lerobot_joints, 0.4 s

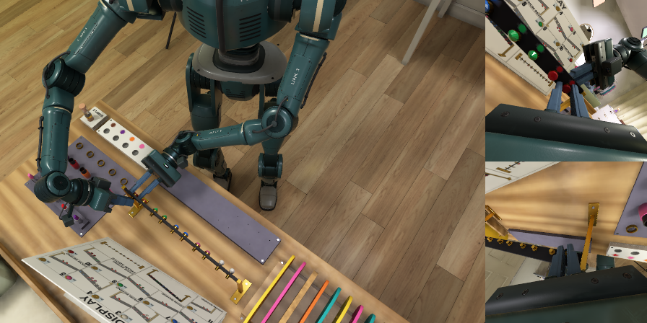R joints 49 39 -53 66 95 -90 -142, 483 -227 118, -25 54 -81, -43 -81 -40, 6. L joints 40 -9 -104 62 -58 -61 -27, 453 -209 114, 88 -48 0, -39 -71 59, 16. Torso joints 479. Base. Camera 808 174 1037, -47 -10 -88, -16 99 -3
{"right_j1.pos": 49.4, "right_j2.pos": 39.4, "right_j3.pos": -53.4, "right_j4.pos": 65.7, "right_j5.pos": 95.3, "right_j6.pos": -89.8, "right_j7.pos": -142.1, "right_grip.pos": 6, "left_j1.pos": 40.5, "left_j2.pos": -9.2, "left_j3.pos": -104.4, "left_j4.pos": 61.9, "left_j5.pos": -58.0, "left_j6.pos": -61.2, "left_j7.pos": -26.9, "left_grip.pos": 15, "t1.pos": 478.7, "forward.pos": 0.0, "left.pos": 0.0, "turn_left.pos": 0.0}

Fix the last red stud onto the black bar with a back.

{"right_j1.pos": 49.2, "right_j2.pos": 39.5, "right_j3.pos": -53.4, "right_j4.pos": 66.0, "right_j5.pos": 95.5, "right_j6.pos": -90.0, "right_j7.pos": -142.1, "right_grip.pos": 15, "left_j1.pos": 40.6, "left_j2.pos": -9.4, "left_j3.pos": -104.4, "left_j4.pos": 61.3, "left_j5.pos": -58.0, "left_j6.pos": -60.9, "left_j7.pos": -26.7, "left_grip.pos": 29, "t1.pos": 478.7, "forward.pos": -0.2, "left.pos": -0.1, "turn_left.pos": 0.0}
